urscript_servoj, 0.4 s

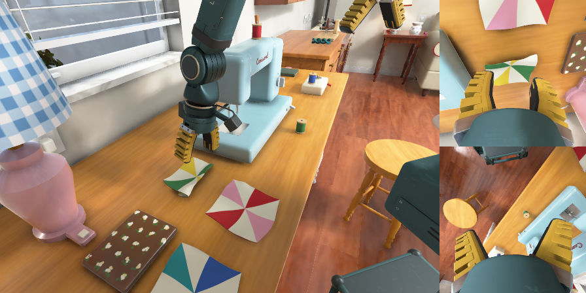R joints -28 30 4 107 -23 56 46, 464 21 314, 0 0 -100, 0 100 0, 87. L joints 2 42 -40 112 6 17 -7, 445 445 91, 2 14 -99, -49 87 11, 57. Torso joints 116. Camera -21 513 402, 81 -21 -54, -28 -96 -4
servoj([-0.4846, 0.5207, 0.0708, 1.8646, -0.4016, 0.9853, 0.8115]) # right
rq_move(1) # right
servoj([0.0388, 0.7271, -0.6925, 1.9553, 0.1031, 0.3018, -0.1215]) # left
rq_move(87) # left
set_torso([0.116])

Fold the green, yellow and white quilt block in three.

servoj([0.1339, 0.7195, -0.6335, 1.8748, 0.2362, 0.4405, -0.0222]) # left
